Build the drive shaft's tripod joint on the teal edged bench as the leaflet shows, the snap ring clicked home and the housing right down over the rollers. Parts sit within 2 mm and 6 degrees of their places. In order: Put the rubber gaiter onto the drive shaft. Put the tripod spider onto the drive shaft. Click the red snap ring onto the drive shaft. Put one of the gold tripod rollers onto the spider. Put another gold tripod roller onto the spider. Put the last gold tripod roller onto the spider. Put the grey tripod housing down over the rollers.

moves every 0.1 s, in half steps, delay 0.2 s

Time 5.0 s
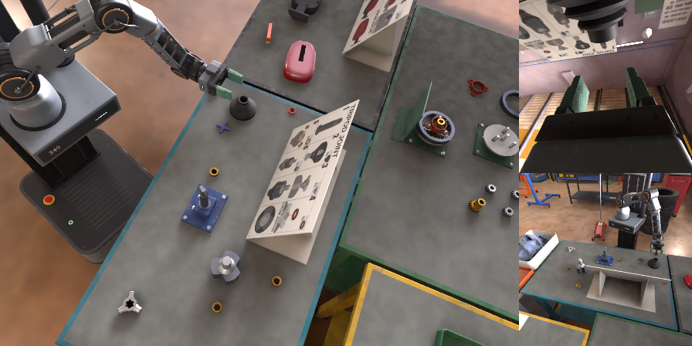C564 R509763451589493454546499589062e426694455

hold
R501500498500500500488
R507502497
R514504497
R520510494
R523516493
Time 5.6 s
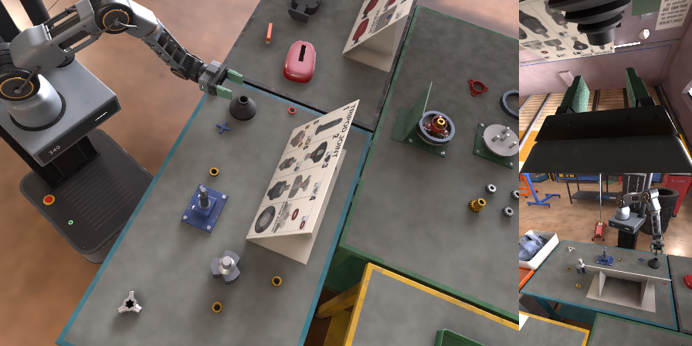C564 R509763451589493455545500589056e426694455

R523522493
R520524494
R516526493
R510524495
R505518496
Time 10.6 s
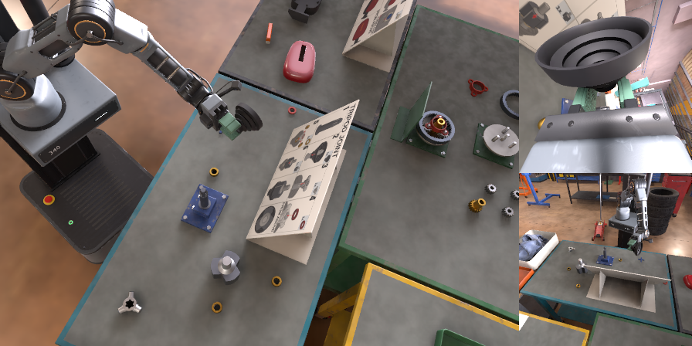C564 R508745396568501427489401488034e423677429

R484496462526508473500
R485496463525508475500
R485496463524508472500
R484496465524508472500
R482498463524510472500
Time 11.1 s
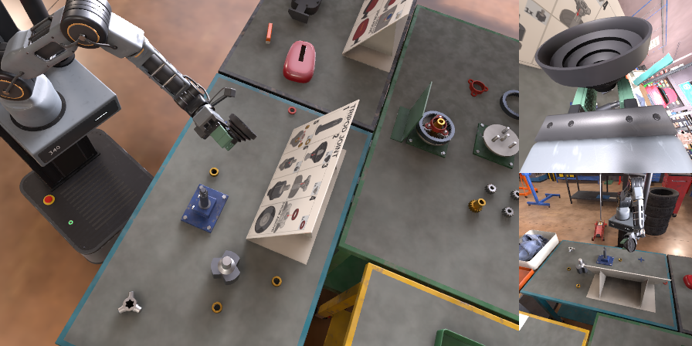C564 R504744386563503422463413467034e422675425

R481500462522510471500
R482500463522508471500
R482498463522508471500
R481500462521510473500
R481502462519510472500
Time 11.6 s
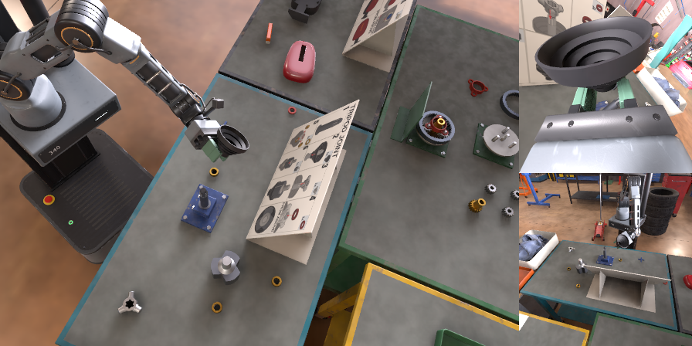C564 R500744376557505418439436453034e421674420

R482502463521508470500
R482502463521508470500
R480504464521508470500
R480508464519508469500
R480510464519508469500
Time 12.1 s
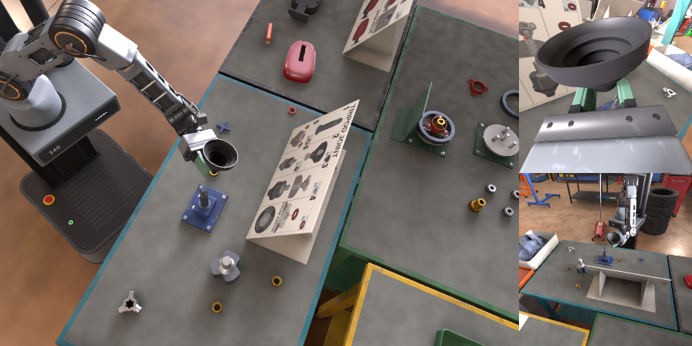C564 R495745365552506414420466450034e420673415

R482512468516508474500
R483512473513506480500
R488512481510502483500
R494512487507502488500
R497508493
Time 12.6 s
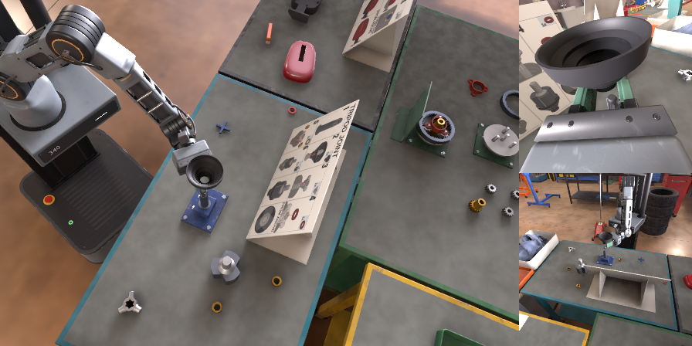C564 R490748357548507412412495452034e420674411

R498504499501500498500
hold
hold
hold
R500504500
R500510500
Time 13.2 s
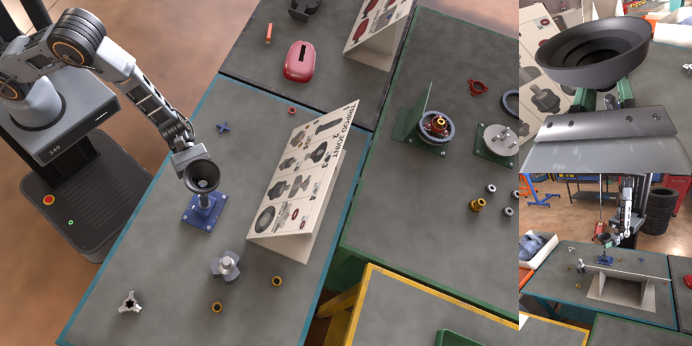C564 R489750356548507412412500452034e420675410

R500512500
R500510500
R499510502
R499510502
R499510502
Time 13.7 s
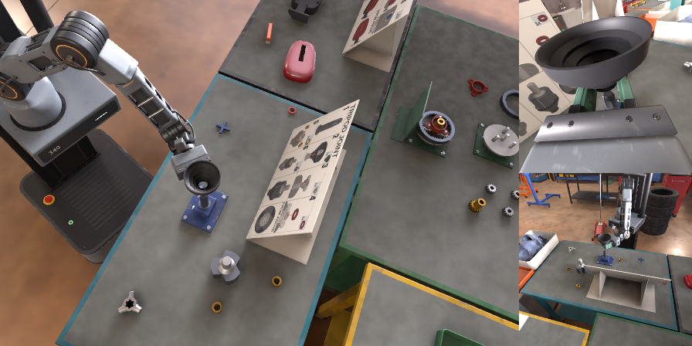C564 R489752356547507412412500452034e421676409

R500510500
R500512500
R499512502
R499510502
R498510499
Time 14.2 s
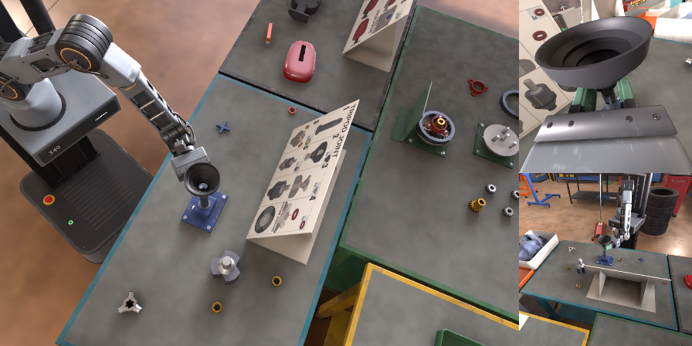C564 R489755356547507412412500452034e423678409

R498510499
R500508500
R500508500
R500508500
R500508500
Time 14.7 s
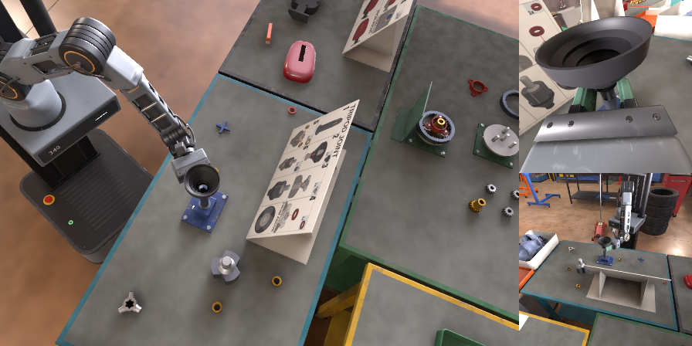C564 R489758356548507412412500452034e424680409

R500508500
R500510500
R498510499
R498510499
R500508500
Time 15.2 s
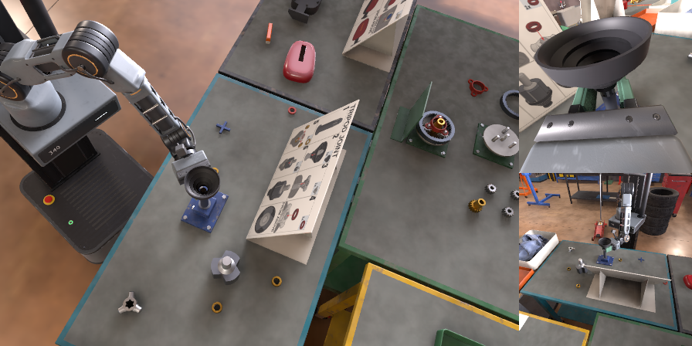C564 R489761356548507412412500452034e425682409

R500508500
R499510502
hold
hold
R499500502500500500514
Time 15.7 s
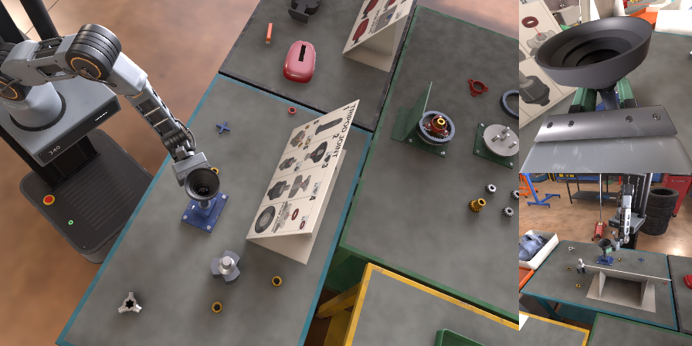C564 R489763356547507412412500452034e426684408

R499502502500500500504
hold
hold
R500498500500500500504
R500498500
hold
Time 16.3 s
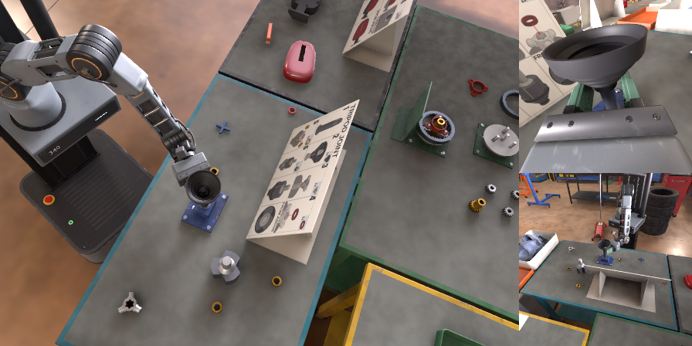C564 R489764356548507412412500452041e427684409

hold
R500500500500500500504
hold
R500500500500500500504
R500502500502500501500
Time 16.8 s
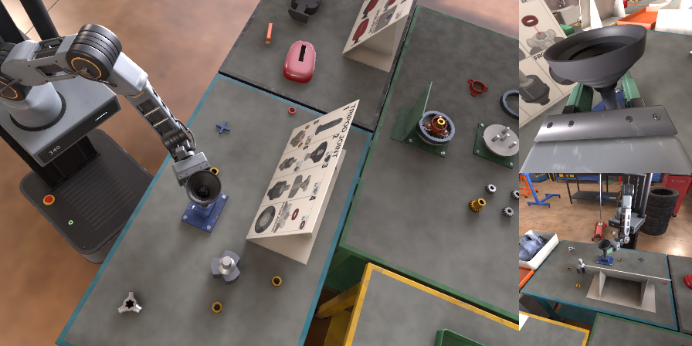C564 R489763356548507412412500452046e427684409

R499506502505500503503
R497508505509500505500
R497508505511500505504
R498508503510500504500
R497510505509500505504
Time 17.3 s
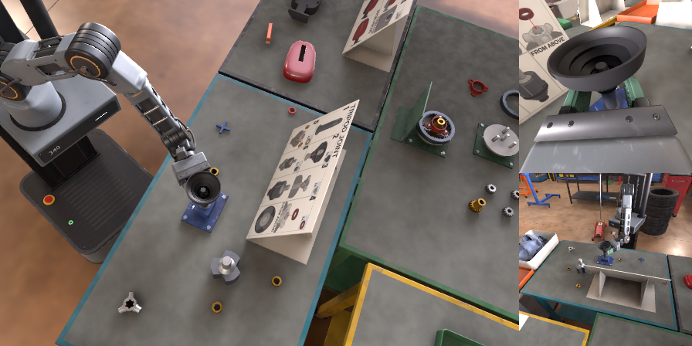C564 R489765357547513413412500452057e426684409

R497512505510500506500
R497510505510500506504
R498510503509500505500
R497510505510500504500
R498510503510500504503
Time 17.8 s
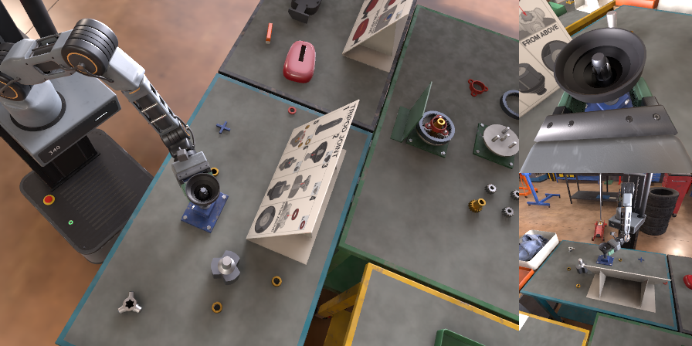C564 R488768358546523414412500452066e425682409

R498510503509500505507
R499510502509500505500
R499510502510500506504
R499512502510500506500
R499512502510500504504
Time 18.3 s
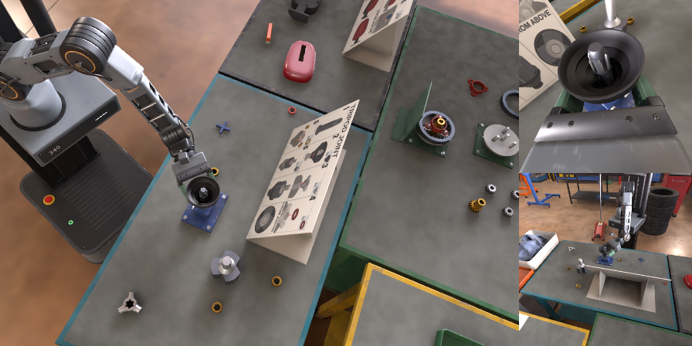C564 R487771359545533417412500452076e424680410

R499512502510500504500
R499512502509500505504
R499510502509500505500
R497512501510500506503
R500512500510500506500
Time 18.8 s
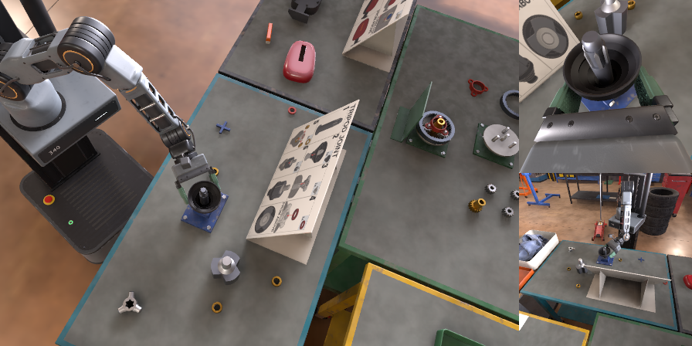C564 R487774360543542420412500452085e424680409

R500512500510500504500
R500510500508500502500
hold
hold
R499500502500500500506
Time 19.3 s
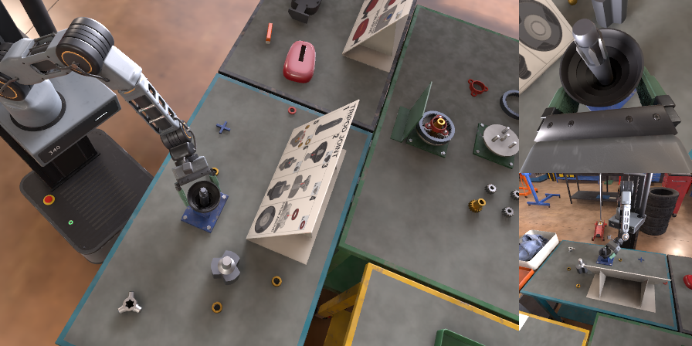C564 R487777360541550424412500452088e423679408

R495498509
R490496517
R486496527
R482494533503500502500
R475490536509500505500
R472486534514498508500
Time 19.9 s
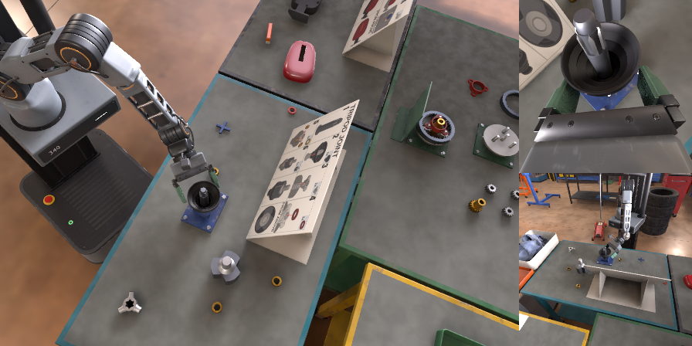C564 R485777364541550424412501452094e423678410

R473486528520498513500
R476486520524500515500
R476486513524500515500
R475488506526498516500
R477488503526498516500
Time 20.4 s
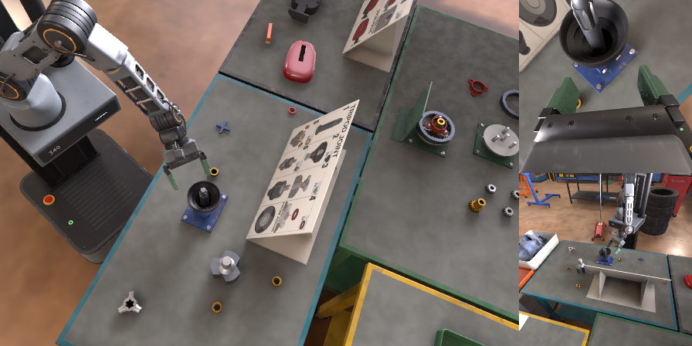C564 R478773372537565433412500452094e415669413

R479488499525498513500
R479488496525500513500
R477488491524500515500
R478488486524498515500
R477488484524498515500
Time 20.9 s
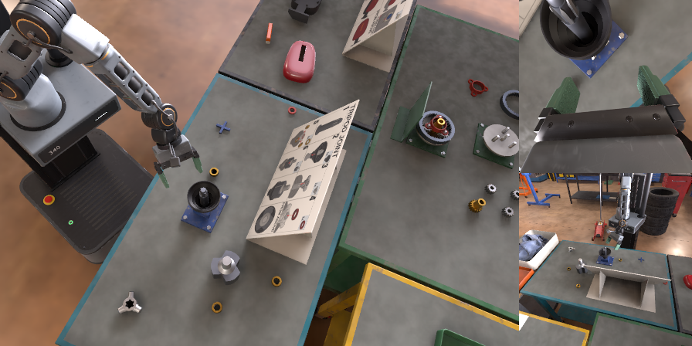C564 R471770373527583451413500450094e407662411

R477488481526498516500
R477486476526498516500
R476488471524498515500
R475490464525498513478
R473492453527498514500
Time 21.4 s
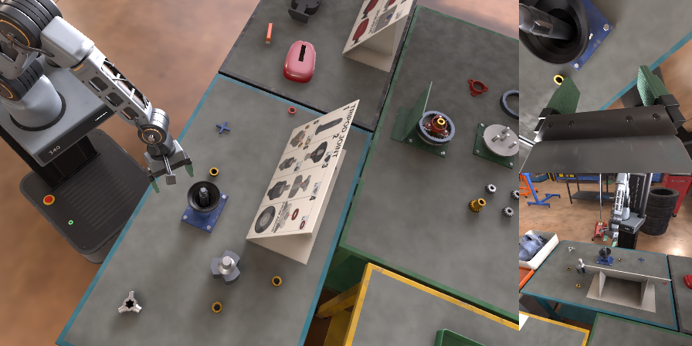C564 R465766368515595472414499449094e401659406

R470492442524498515500
R469492432520498513500
R470496426515500509500
R475500422510500506500
R476504420
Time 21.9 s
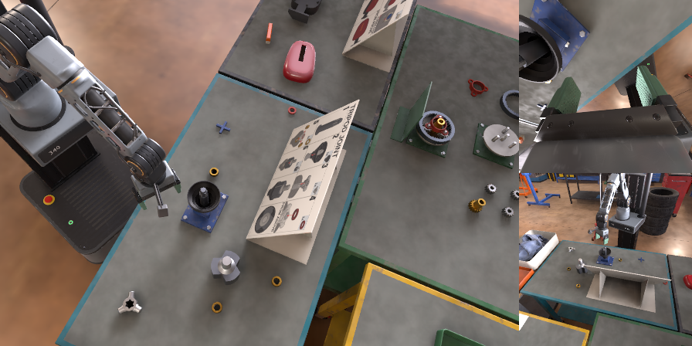C564 R457763354503600495415500447086e400662395

R476506420502500501500
R476506417
R476510417
R477514418
R481516420
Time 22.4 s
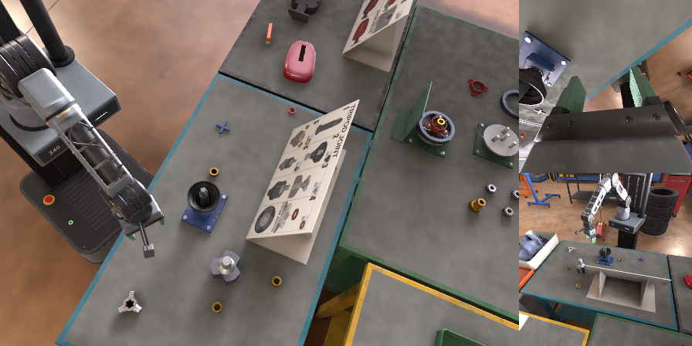C564 R450764331500600501415501447072e400670382

R484518420
R485520421
R486522419
R487526422
R488532424
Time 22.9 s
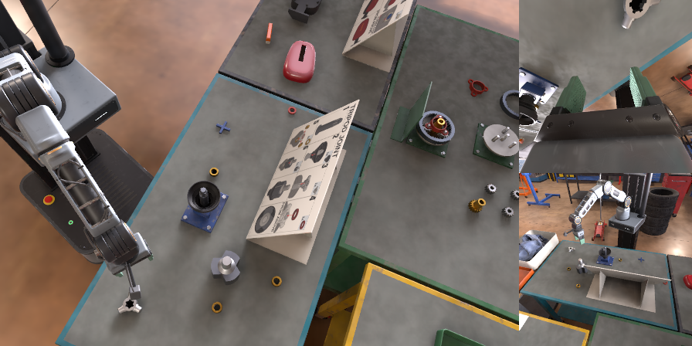C564 R445768309500600501415501447072e400682370

R490530435
R492526448
R492520463
R494516475
R496508488
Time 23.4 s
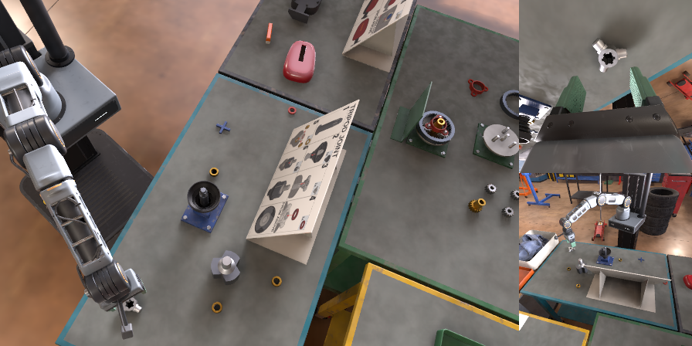C564 R442776290500600501415501447072e400703359

hold
hold
R502500501
hold
hold
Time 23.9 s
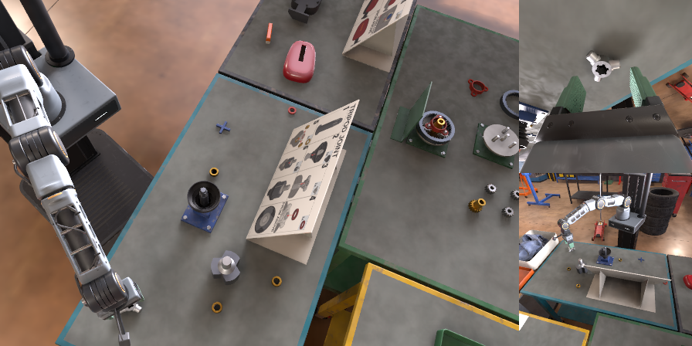C564 R441778286500600501415501447072e399709357

R500506500500500500492
R500514500
R500524500
R500532500
R500534500
R500532500
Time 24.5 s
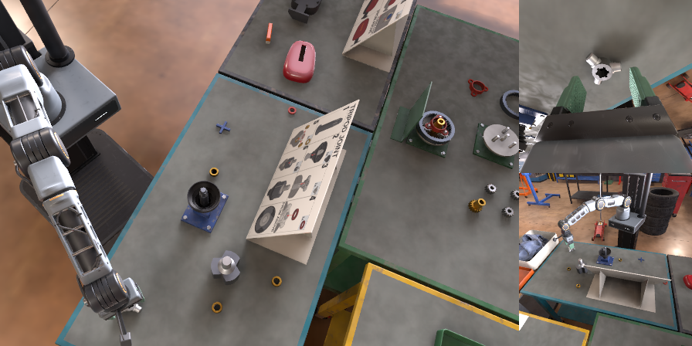C564 R441781286500600500415500447066e400710357

R498528499
R500522500
R500516500
R500512500
R500506500
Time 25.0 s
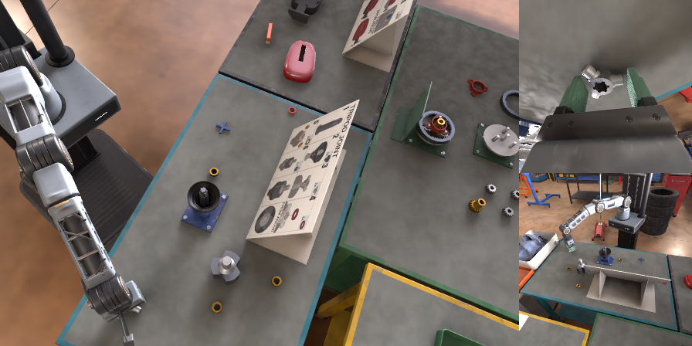C564 R441789286500600501415501448064e400716356

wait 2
R500500500500500500460
R500500500500500500460
R500500500500500500460
hold
R500500500500500500460
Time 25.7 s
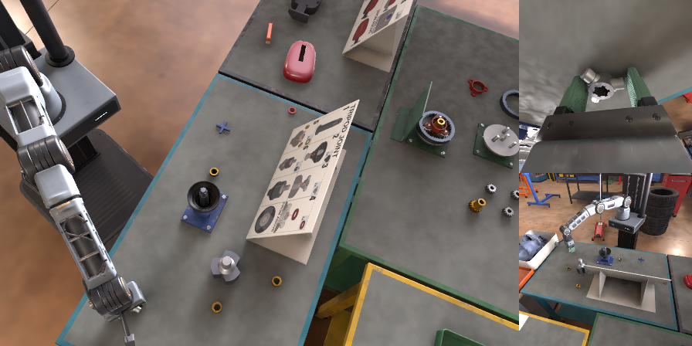C564 R441791286500600501415500447064e400717356

R500500500500500500490
R500500500500500500490
R500500500500500500490
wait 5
R501488503
R500476504500502500500
R503458507500504500500
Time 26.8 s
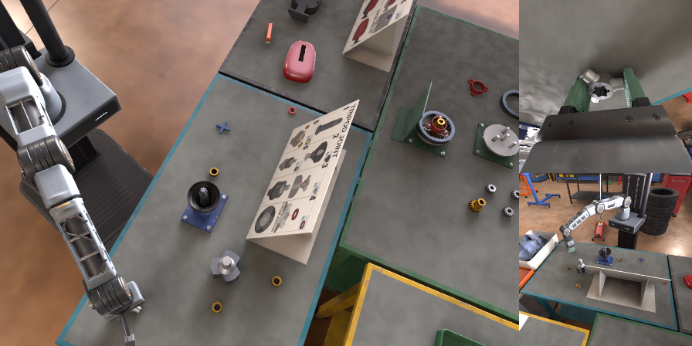C564 R441791286500600500415500447054e400717356

R504444512500506500500
R508432521500508500500
R511430532500508500500
R517432541500508500500
R523438547500508500500
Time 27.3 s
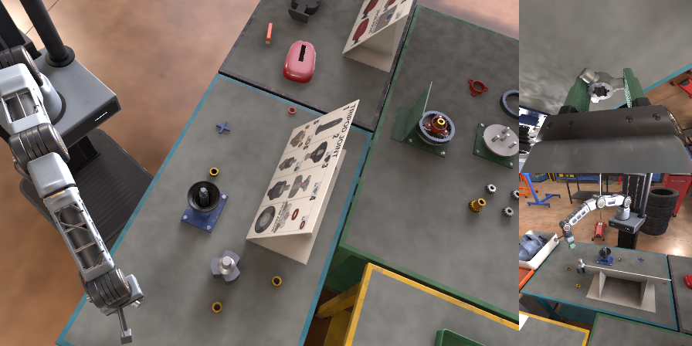C564 R442779289500600500413500451054e400705358

R526442553502508501500
R529446555502508501500
R534450559500510500500
R538454561500508500500
R538460561500508500500
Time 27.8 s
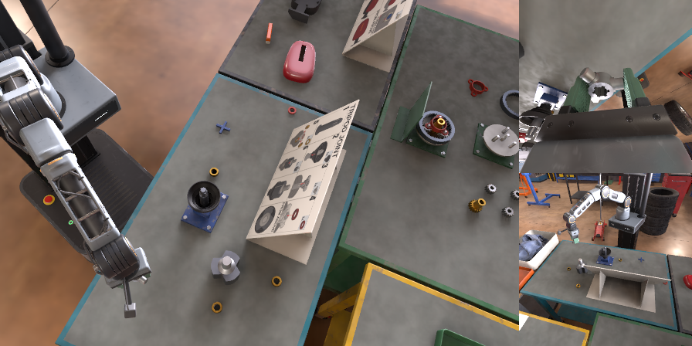C564 R449762303500600500409500458054e401687367

R540466562503508499500
R542470566503508499500
R542472566500508500500
R542474566500508500500
R546476566500508500500
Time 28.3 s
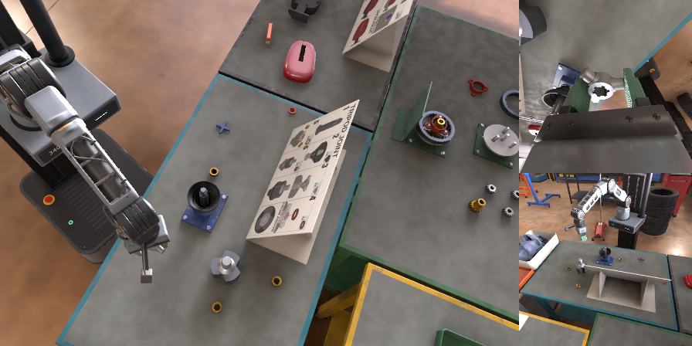C564 R460752320500600501406500466054e404677378

R549482565500508500500
R547486564500508500500
R545490565501508498500
R545494565501510498500
R541502560500510500500
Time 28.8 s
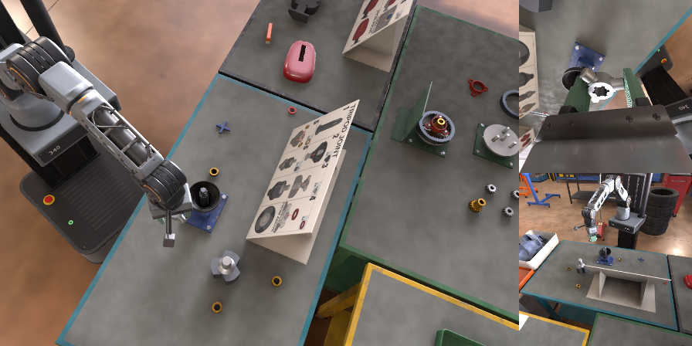C564 R473747339500600500404500474054e408673387

R536508552500508500500
R529510541500508500500
R524510533501508498500
R519510523501506498500
R512508515
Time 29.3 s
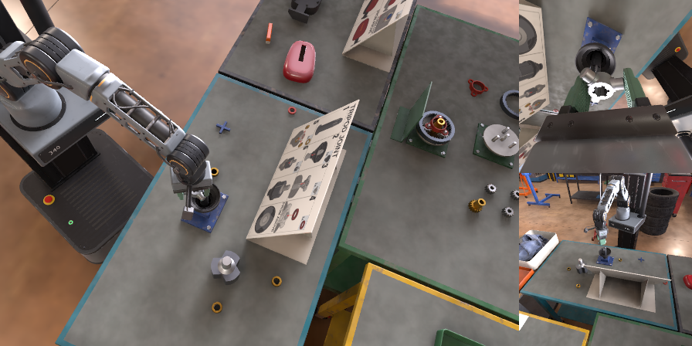C564 R483748354500600500402500482054e413673394

R506502506500502500500
R501500503
hold
R500498500
R500498500
